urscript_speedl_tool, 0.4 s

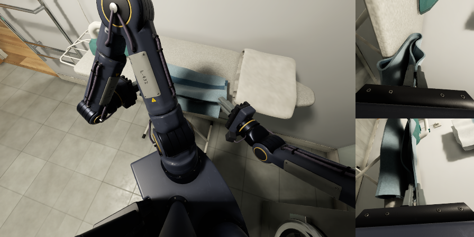R 167 465 303, -47 18 86, 8 -97 25, 5. L -136 463 396, 62 24 74, 8 -97 24, 5. Camera 1405, 0 90 44, 100 0 0

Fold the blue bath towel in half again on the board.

speedl(in_tool([0.013, -0.022, -0.005, -0.04, 0.00, -0.06]), a=5) # right
rq_move(255) # right
speedl(in_tool([0.000, -0.020, -0.012, -0.05, 0.00, 0.02]), a=5) # left
rq_move(255) # left
